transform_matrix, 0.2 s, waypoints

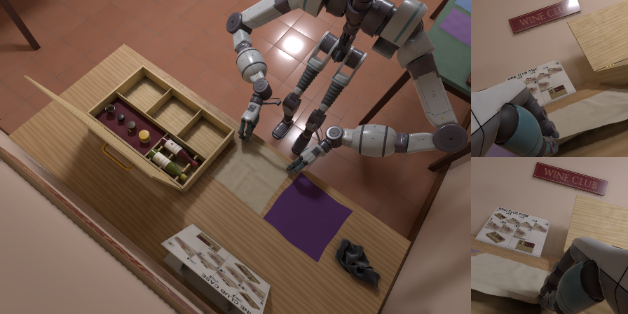R 671 -109 856, 59 30 -75, 80 -11 58, 0, tips 21 49 154, 30 65 155, 6 64 155. L 674 155 855, 56 -27 -78, -81 1 -59, 0, tips 20 -47 154, 30 -62 155, 6 -60 154. Base. Camera 1327 168 2197, -37 -18 -91, -59 81 8
right matrix: -0.086 0.805 0.587 0.671 0.949 -0.115 0.295 -0.109 0.305 0.582 -0.754 0.856; gripper: 0.000; thumb: 0.021 0.049 0.154; index: 0.030 0.065 0.155; middle: 0.006 0.064 0.155
left matrix: -0.165 -0.811 0.562 0.674 -0.964 0.013 -0.266 0.155 0.208 -0.585 -0.784 0.855; gripper: 0.000; thumb: 0.020 -0.047 0.154; index: 0.030 -0.062 0.155; middle: 0.006 -0.060 0.154
base: 0.000 0.000 0.000

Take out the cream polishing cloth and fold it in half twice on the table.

right matrix: -0.085 0.804 0.588 0.665 0.949 -0.114 0.294 -0.109 0.304 0.583 -0.754 0.859; thumb: 0.021 0.051 0.153; index: 0.030 0.065 0.154; middle: 0.006 0.065 0.154
left matrix: -0.166 -0.810 0.562 0.668 -0.964 0.013 -0.266 0.155 0.208 -0.586 -0.783 0.857; thumb: 0.022 -0.052 0.153; index: 0.030 -0.066 0.155; middle: 0.006 -0.064 0.154
